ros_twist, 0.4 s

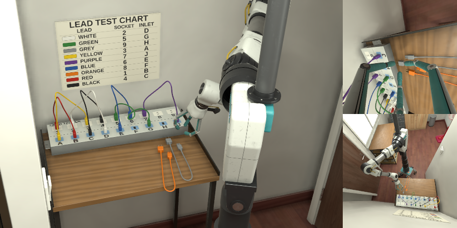R 219 -566 924, 35 -34 -87, 30 92 -24, 31, tips 0 -22 199, 19 11 199, -19 10 199. Base. Camera 100 1110 2116, 9 -83 -56, -99 -12 3

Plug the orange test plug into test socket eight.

twist: {linear: {x: 0.058, y: 0.062, z: -0.038}, angular: {x: -0.78, y: 0.30, z: 0.62}}
gripper: {position: 0.031}
thumb: {thumb_x: 0.000, thumb_y: 0.000, thumb_z: 0.000}
index: {index_x: 0.000, index_y: 0.000, index_z: 0.000}
middle: {middle_x: 0.000, middle_y: 0.000, middle_z: 0.000}
cmd_vel: {linear: {x: 0.000, y: 0.000}, angular: {z: 0.000}}
